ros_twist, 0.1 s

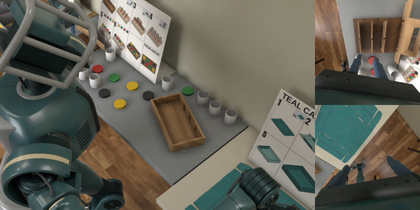R 500 -344 263, 0 0 -100, 0 -100 0, 110. L 2 645 114, 1 0 -100, 92 38 1, 35. Base. Camera 269 -727 1124, 6 68 -73, 100 -8 1

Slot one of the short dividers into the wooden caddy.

right_twist: {linear: {x: 0.000, y: 0.000, z: 0.000}, angular: {x: 0.00, y: 0.00, z: 0.00}}
right_gripper: {position: 0.110}
left_twist: {linear: {x: -0.077, y: 0.045, z: -0.029}, angular: {x: -0.02, y: -0.02, z: 0.50}}
left_gripper: {position: 0.035}
cmd_vel: {linear: {x: 0.000, y: 0.000}, angular: {z: 0.00}}
